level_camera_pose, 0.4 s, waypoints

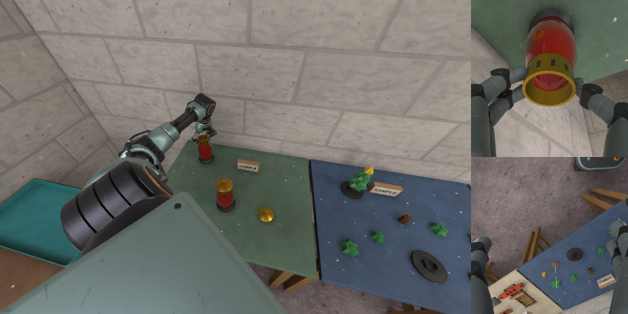R 525 242 -226, 0 100 0, -68 0 74, 126, tips 0 -75 146, 12 74 147, -12 74 147. L -170 585 682, -19 96 21, -71 2 -71, 46, tips 0 32 145, 12 -31 146, -12 -30 146. Base. Head 47 47. Camera 740, 0 73 69, 100 0 0
R631560194500600500432500574126t500500500i500500500m500500500 L457646421481596521429502429046t500500500i500500500m500500500 B500500500 E500500

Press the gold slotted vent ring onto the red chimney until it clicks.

R631560193500600500432500574126 L458647420481596521429501429031t500474492i500522494m500520494
